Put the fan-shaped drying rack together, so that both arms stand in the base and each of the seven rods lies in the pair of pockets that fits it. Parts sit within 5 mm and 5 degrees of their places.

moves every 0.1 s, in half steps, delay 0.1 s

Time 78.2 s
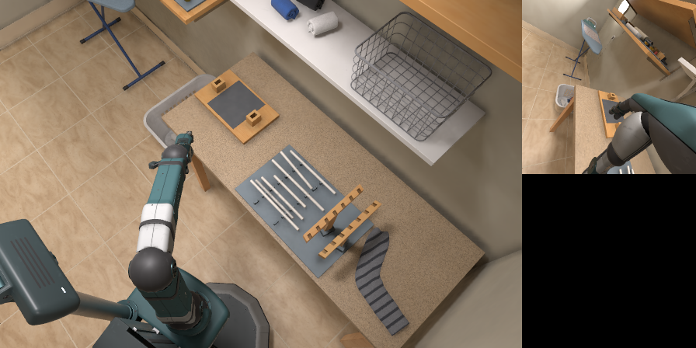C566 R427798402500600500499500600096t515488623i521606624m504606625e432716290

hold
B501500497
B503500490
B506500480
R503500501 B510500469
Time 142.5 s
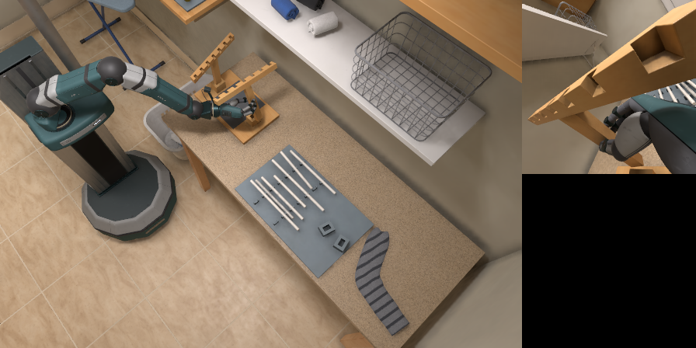C566 R480837484574518565566495425011t508532623i522556624m503561625e364765468

R500504500t512537483i497480490
R500504500
R499504498i499478489
R497504499t511537482i496480490
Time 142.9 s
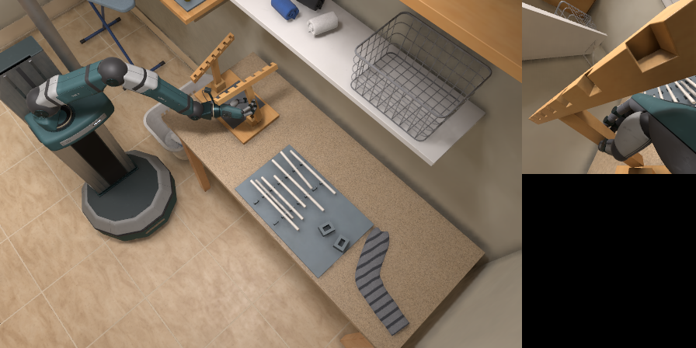C566 R480838485574518565566494425011t510532624i524555624m504560625e365766468

hold
hold
Rt512538482
hold
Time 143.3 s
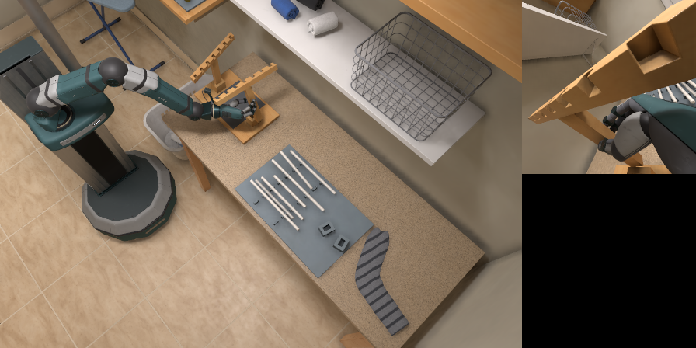C566 R480838484574518565566494425011t510532624i524555624m504560625e365767468

hold
R498496501t513538482
R498492501
R498490501
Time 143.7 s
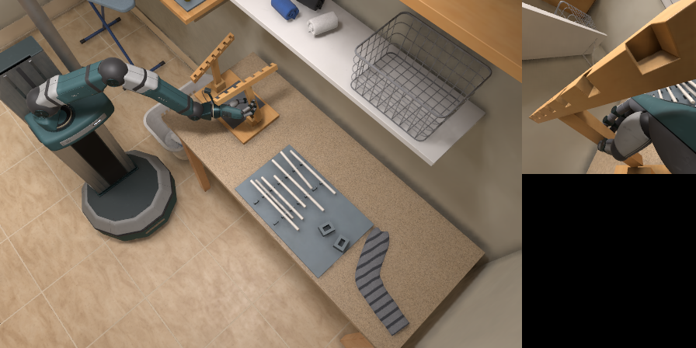C566 R480838484574518565566494425011t511532624i524555624m504560625e365767468

R498490501t513538481
R500488500
R502488499t512539481i495479489
R500490500
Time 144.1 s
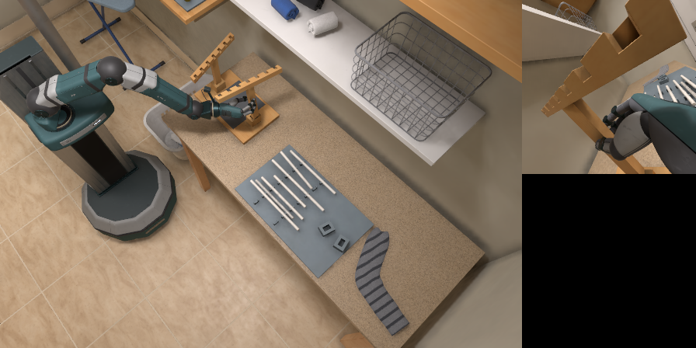C566 R480836484574518565566494425011t516531624i525557625m504558625e364765468

R500492500i495477488m500486492
hold
Rt503539481i497475487m501491495
Rm502494497
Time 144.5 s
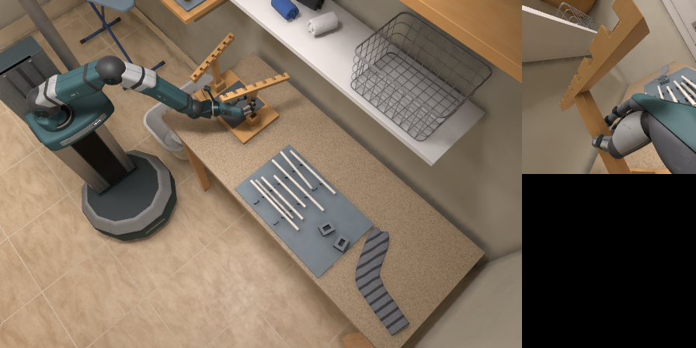C566 R480835484574518565566495425010t522531625i523558625m503553622e364764468

hold
Rt500536483i497477489
Rt499531487i498480491m500495497
Rt498527489i498482492m500496498
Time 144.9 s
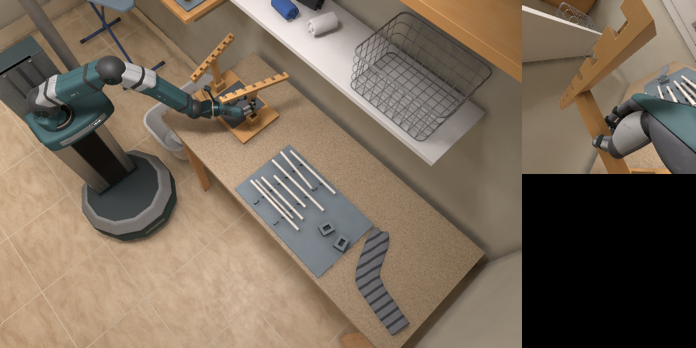C566 R480835484574518565566495425010t522531625i523558625m504554623e364764468

Rt498525491i496484493m500496498
Rt500523492i494486494
Rt502522493i496487495
Rt503521493
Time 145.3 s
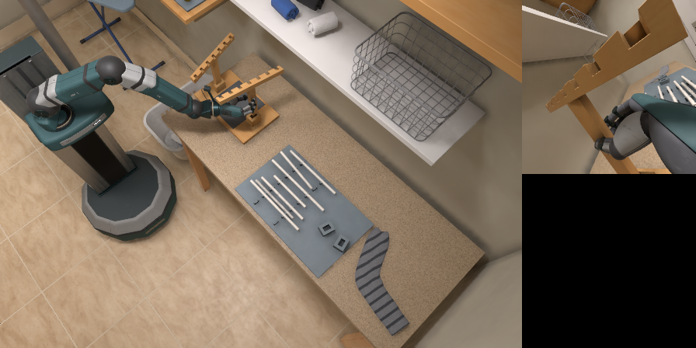C566 R480835484574518565566495425012t516530624i522558625m504557624e364764468

Rt503520493i498487495
Rt503520494i498488495m501494498
Rt502519494
hold
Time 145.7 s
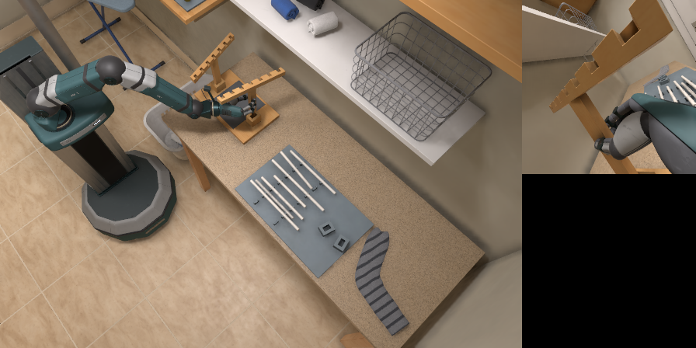C566 R480835484574518565566495425012t517530625i521559625m504557624e364764468

Rm500495498
hold
hold
hold
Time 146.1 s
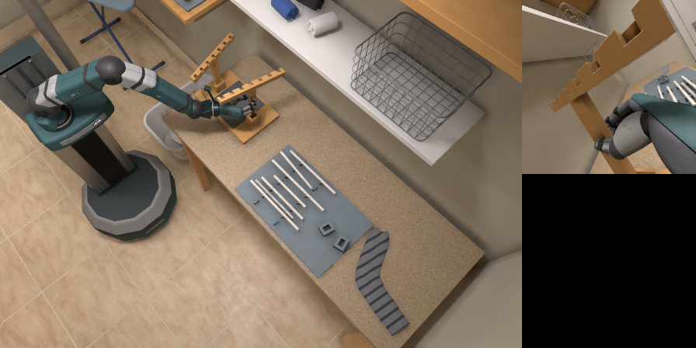C566 R480835484574518565566495425012t517530625i521558625m504557625e364764468

hold
hold
hold
hold
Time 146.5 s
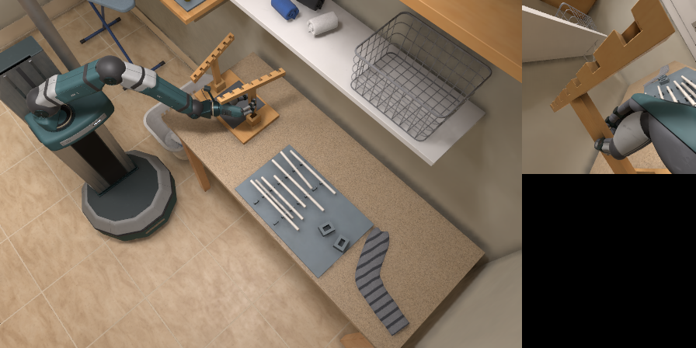C566 R480835484574518565566495425012t517530625i521558625m504557625e364764468

hold
R499498498
R500498496502500499500t501519494
R502500495504502500500
R502502493505502502500
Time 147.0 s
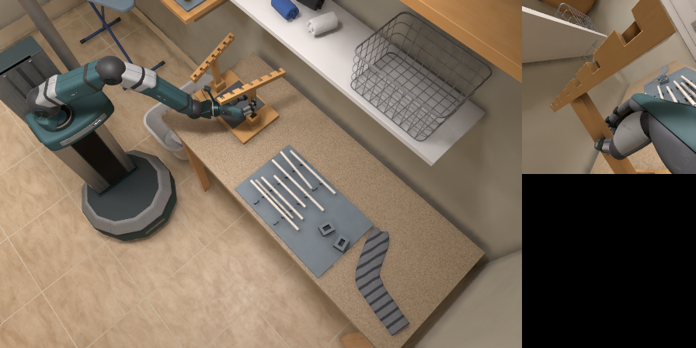C566 R480835484575517564566495425012t516530625i521558625m504557625e364764468

R502502493504502500500
R501500491506502500500
R500502489506502500500
R500502487506502500500
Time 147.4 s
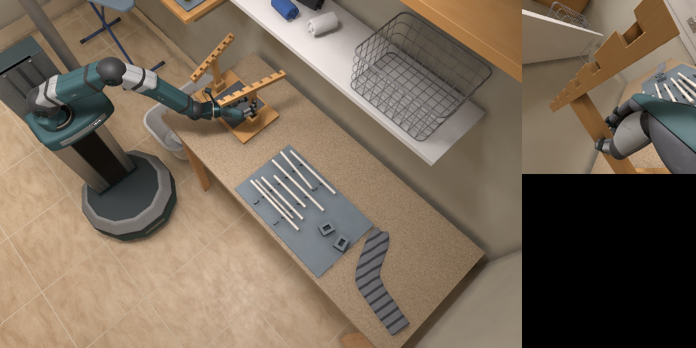C566 R481836482575515564565499424012t516530625i521558625m504557625e364765467

R500504489504502500500
R500506489503502501500
R499506492
R498504494
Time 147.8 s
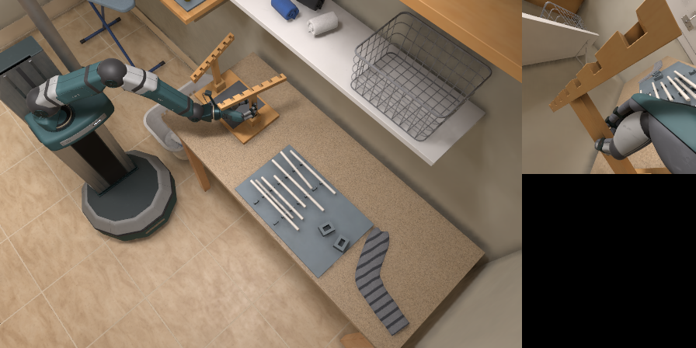C566 R481837480576513564564501423012t516530625i521558625m504557625e364766466

R499502496
hold
R499498498502500499500
hold
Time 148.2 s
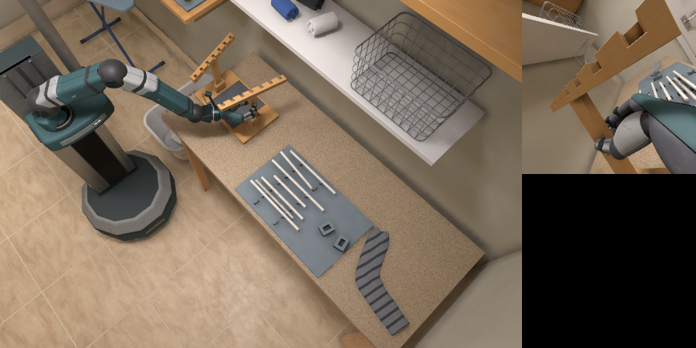C566 R481837480576513563564501423012t516530625i521558625m504557625e365766466

R500500500500500500500
R500500500
Rt500519494i500489496
hold
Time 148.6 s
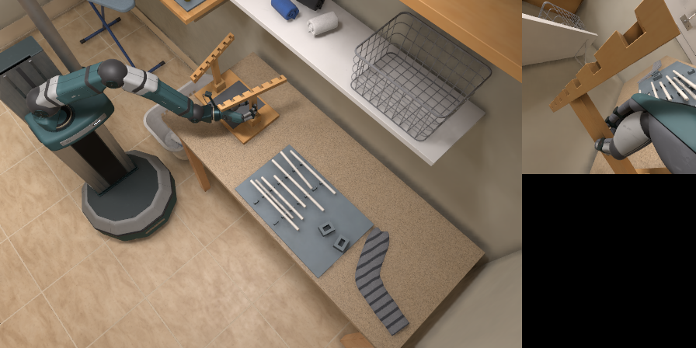C566 R481837480576513563564501423012t516530625i521558625m504557625e365766466

hold
R497498499
R497500499
R497500497
R497500497
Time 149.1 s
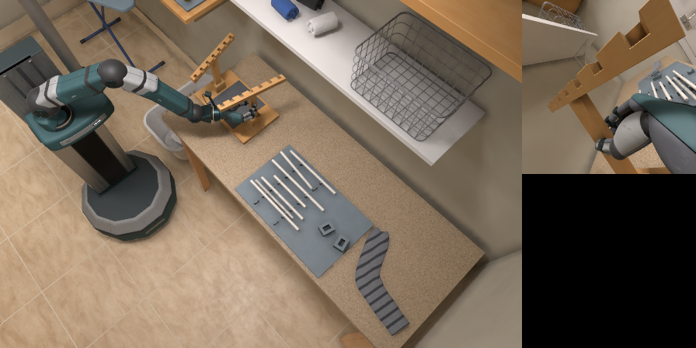C566 R481837479576513563564502423013t515530625i521558625m504557625e365766466

R496500495
R498500494
R498498494500500500500
R498498494
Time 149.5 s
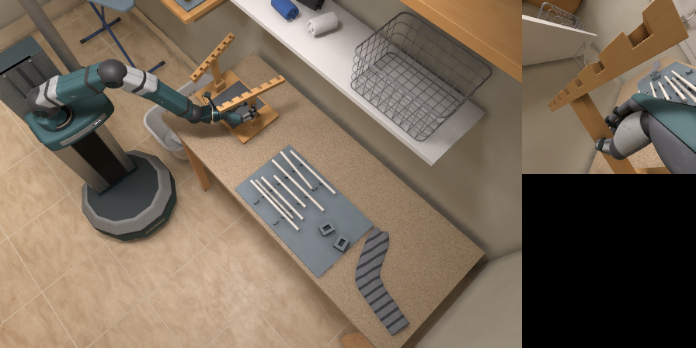C566 R480838479577513563563502423013t516530625i521558625m504557625e365766466

R499498496500500500500
hold
hold
hold
hold
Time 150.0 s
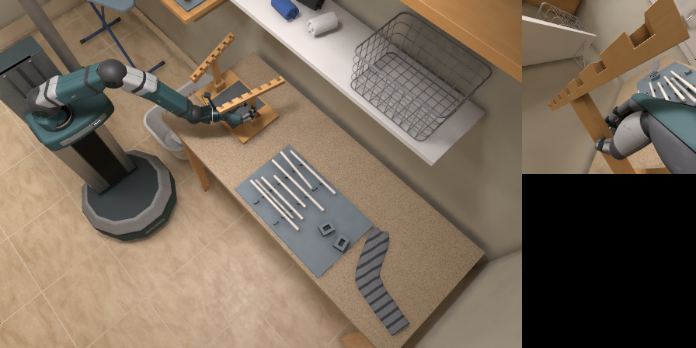C566 R480838478577513563563502422013t516530625i521558625m504557625e364766465

R501500502496500500500
R500500504494498500500
R500500506492498501500
R498500507489498500500
R501500508489498500500
